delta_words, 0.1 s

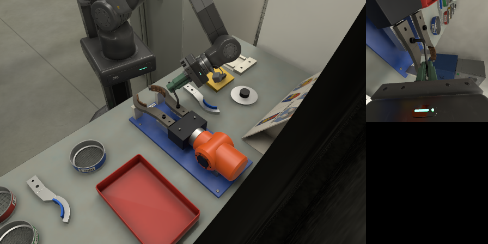R -29 604 671, -81 49 -31, -46 -87 -18, 5. Base. Camera 723, 1 76 65, 100 -2 0

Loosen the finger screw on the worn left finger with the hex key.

R left 7 near 2 ccw 7 close 5
